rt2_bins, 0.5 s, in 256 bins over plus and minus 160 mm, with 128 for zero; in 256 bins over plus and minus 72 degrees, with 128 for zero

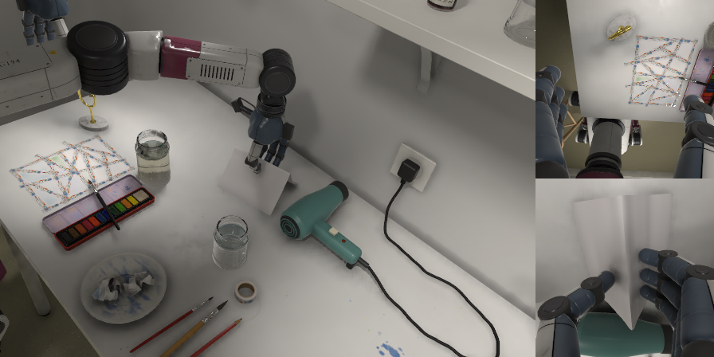R 766 -468 813, 0 0 -100, 98 21 0, 26, tips 0 -20 142, 23 23 146, 0 24 145, -23 24 146. L 528 -57 972, 0 0 -100, 0 -100 0, 126, tips 0 76 145, 23 -74 147, 0 -74 147, -23 -74 147. Camera 174 -947 1481, 58 45 -68, 69 -71 13

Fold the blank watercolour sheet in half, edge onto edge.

0 128 128 128 128 128 128 184 128 122 131 128 129 129 128 129 129 128 129 129 128 128 128 128 128 128 0 128 128 128 128 128 128 128 128 128 128 128 128
